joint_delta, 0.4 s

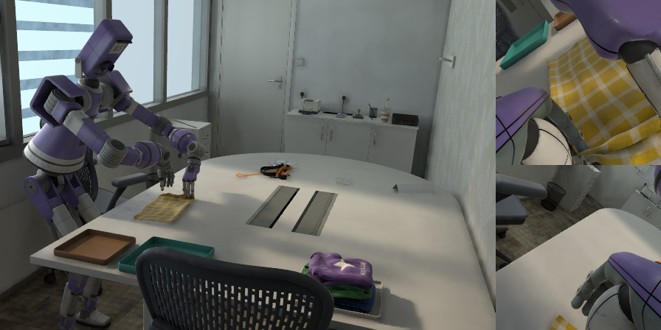R joints 82 11 -90 89 73 -48 -26, 364 160 52, -1 3 -100, -15 99 3, 36, tips 15 21 124, 21 72 125, 4 72 125, -13 73 121. L joints 65 46 -59 84 91 -57 -61, 481 170 25, 0 0 -100, -17 98 0, 0, tips 16 -41 122, 21 -56 125, 4 -56 124, -12 -53 122. Torso joints 437. Base. Camera 1363 -1917 782, -26 93 -26, 96 29 6

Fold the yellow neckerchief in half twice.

R492501502479500510491490t501506500i500496500m500497500r500497500 L500500500501500500501500t500492497i500506498m500502499r500500500 B500500500
